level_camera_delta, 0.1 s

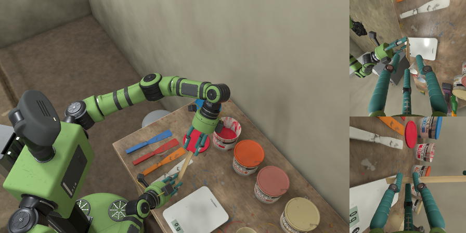R -15 1163 510, 54 53 66, -9 -74 67, 26. L 51 1024 580, -34 85 -40, 54 53 66, 42. Camera 1295, -1 82 57, 100 2 0

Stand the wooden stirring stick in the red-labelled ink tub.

R500500500500500500474 L487532485500499501492
